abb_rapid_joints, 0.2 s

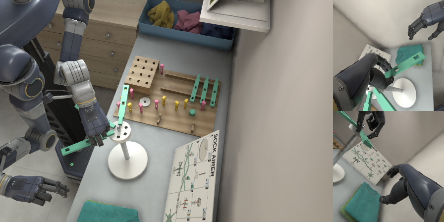R joints 105 18 -10 109 85 -108 -65, 255 -476 1046, 59 -2 -81, 79 21 57, 70, tips 15 4 125, 24 89 126, 6 89 125, -10 40 66, -21 39 60. L joints -85 59 30 84 -30 -92 -5, 324 -281 1099, 3 -8 -100, -64 76 -8, 15, tips 14 -30 123, 23 -60 126, 6 -60 125, -10 -43 56, -22 -42 51. Torso joints 626. Base. Camera 623 -575 1893, -10 50 -86, 97 25 3
T_ROB_R: MoveAbsJ [105.4,17.9,-10.3,108.9,85.0,-108.1,-65.0], vmax, fine, tool0;
T_ROB_R: g_MoveTo 70.3;
T_ROB_R: Set_thumb [14.9,3.9,124.6];
T_ROB_R: Set_index [23.8,89.2,125.5];
T_ROB_R: Set_middle [6.3,89.1,125.4];
T_ROB_R: Set_ring [-9.8,40.4,66.3];
T_ROB_R: Set_little [-21.0,38.8,59.9];
T_ROB_L: MoveAbsJ [-84.9,59.1,30.3,83.9,-29.5,-92.1,-5.1], vmax, fine, tool0;
T_ROB_L: g_MoveTo 15.4;
T_ROB_L: Set_thumb [14.4,-30.1,123.5];
T_ROB_L: Set_index [22.8,-60.4,125.6];
T_ROB_L: Set_middle [5.5,-60.5,125.0];
T_ROB_L: Set_ring [-9.8,-43.1,56.2];
T_ROB_L: Set_little [-21.8,-42.2,50.6];
Set_torso [626.5];
Set_base [0.0,0.0,0.0];

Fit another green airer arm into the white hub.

T_ROB_R: MoveAbsJ [105.4,17.8,-10.3,108.9,84.9,-108.1,-65.1], vmax, fine, tool0;
T_ROB_R: g_MoveTo 70.7;
T_ROB_R: Set_index [23.9,89.3,125.5];
T_ROB_R: Set_middle [6.3,89.2,125.5];
T_ROB_R: Set_ring [-9.8,40.5,66.3];
T_ROB_R: Set_little [-20.8,38.7,59.9];
T_ROB_L: MoveAbsJ [-84.5,58.4,31.4,86.5,-25.0,-94.1,-11.8], vmax, fine, tool0;
T_ROB_L: g_MoveTo 0.9;
T_ROB_L: Set_thumb [18.5,-61.0,109.9];
T_ROB_L: Set_index [20.6,-42.5,117.9];
T_ROB_L: Set_middle [5.1,-45.4,117.8];
T_ROB_L: Set_ring [-9.9,-43.3,56.1];
T_ROB_L: Set_little [-21.4,-42.2,50.5];
Set_base [-0.1,0.0,0.0];
